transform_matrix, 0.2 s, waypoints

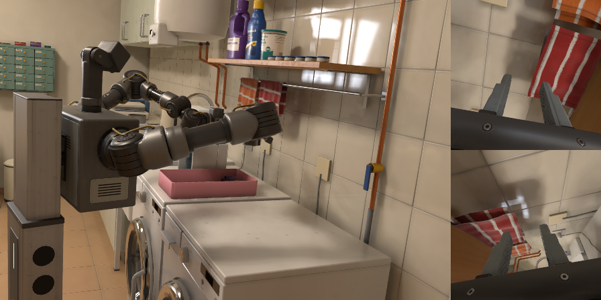R 727 -65 1153, 92 40 -2, -1 -1 -100, 40. L 725 120 1153, 98 -18 -2, 2 -1 100, 41. Base. Camera -448 -1358 1375, 60 78 -18, 80 -59 8
right matrix: 0.398 -0.014 0.917 0.727 -0.917 -0.007 0.398 -0.065 0.001 -1.000 -0.016 1.153; gripper: 0.040
left matrix: 0.176 0.018 0.984 0.725 0.984 -0.006 -0.175 0.120 0.003 1.000 -0.019 1.153; gripper: 0.041
base: 0.000 0.000 0.000

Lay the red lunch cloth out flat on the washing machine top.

right matrix: 0.359 0.219 0.907 0.749 -0.933 0.096 0.347 -0.062 -0.011 -0.971 0.238 1.148; gripper: 0.041
left matrix: 0.108 -0.233 0.967 0.744 0.994 0.009 -0.109 0.121 0.017 0.973 0.232 1.148
base: 0.000 0.000 0.001
